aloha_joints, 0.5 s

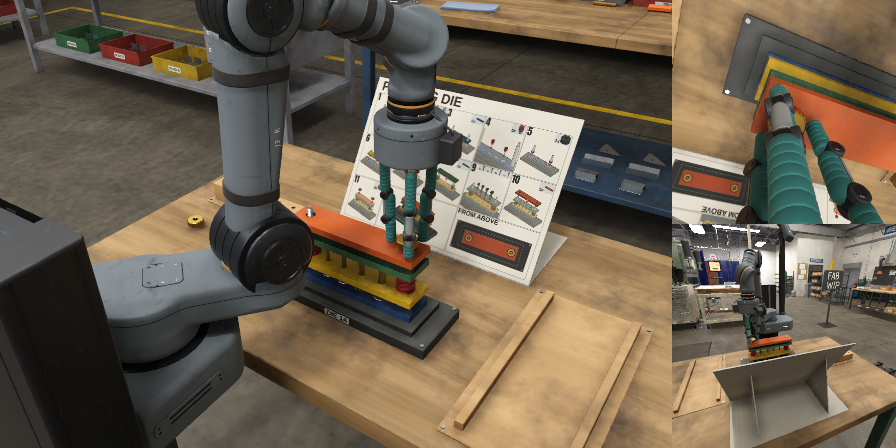R joints 40 -19 -4 122 -20 72 77, 404 -190 168, 1 -1 -100, -89 47 -1, 40. Torso joints 759. Base. Camera -294 -560 686, 69 50 -53, 57 -82 -3
[0.705, -0.334, -0.063, 2.135, -0.349, 1.249, 1.340, 0.31, 0.759, 0.000, 0.000, 0.000]

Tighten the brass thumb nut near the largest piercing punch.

[0.855, -0.571, -0.028, 2.097, -0.347, 1.252, 0.290, 0.31, 0.759, 0.000, 0.000, 0.000]
